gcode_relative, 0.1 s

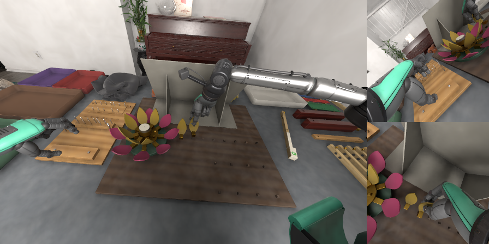R 491 -192 77, -32 30 -90, 86 -30 -40, 0, tips 14 39 123, 25 51 125, 6 53 125, -10 42 56, -22 42 51. L 491 239 96, 33 -26 -91, -71 57 -42, 58, tips 15 -10 124, 24 -84 125, 6 -83 126, -10 -41 66, -21 -39 60. Base. Camera 173 -27 427, 66 -25 -71, -29 -95 6

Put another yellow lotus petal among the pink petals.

T1 G91 G1 X-3.8 Y1.1 Z0.6 A-0.4 B0.6 C-1.0 S0.0
T2 G91 G1 X0.0 Y0.0 Z0.0 A0.0 B0.0 C0.0 S58.8
